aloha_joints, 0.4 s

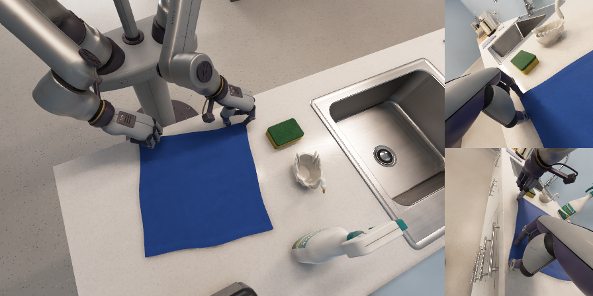R joints -8 21 107 15 30 -59, 486 -173 18, -1 1 -100, 62 78 0, 11, tips 17 28 137, 25 75 138, 6 36 99, -11 31 88. L joints -33 50 85 -55 77 127, 577 79 19, 0 1 -100, -39 -92 -1, 12, tips 17 -27 137, 25 -75 138, 6 -37 98, -11 -31 88. Camera 842 -199 647, -31 28 -91, 56 83 6
[-0.576, 0.868, 1.490, -0.958, 1.343, 2.216, 0.11, 0.017, -0.027, 0.137, 0.025, -0.075, 0.138, 0.006, -0.037, 0.098, -0.011, -0.031, 0.088, -0.136, 0.370, 1.863, 0.256, 0.520, -1.028, 0.11, 0.017, 0.028, 0.137, 0.025, 0.075, 0.138, 0.006, 0.036, 0.099, -0.011, 0.031, 0.088]

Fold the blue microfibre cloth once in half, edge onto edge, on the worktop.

[-0.574, 0.871, 1.496, -0.961, 1.337, 2.222, 0.11, 0.016, -0.027, 0.136, 0.025, -0.075, 0.138, 0.005, -0.037, 0.098, -0.011, -0.031, 0.088, -0.134, 0.375, 1.865, 0.259, 0.514, -1.034, 0.13, 0.017, 0.027, 0.137, 0.025, 0.076, 0.138, 0.005, 0.037, 0.098, -0.011, 0.031, 0.088]
